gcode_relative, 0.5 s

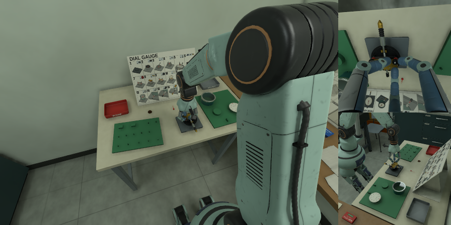R 446 -29 87, 3 -8 -100, 54 84 -5, 18, tips 0 -17 146, 15 8 146, -14 9 146. Base. Head -17 50. Camera 47 187 649, 62 -19 -77, -29 -96 0

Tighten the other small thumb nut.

G91 G1 X0.2 Y0.0 Z-4.3 A1.3 B4.9 C64.0 S11.7
M100 (thumb) 0.0 3.7 0.2
M100 (index) -4.0 -1.5 0.0
M100 (middle) 4.9 -2.8 0.5
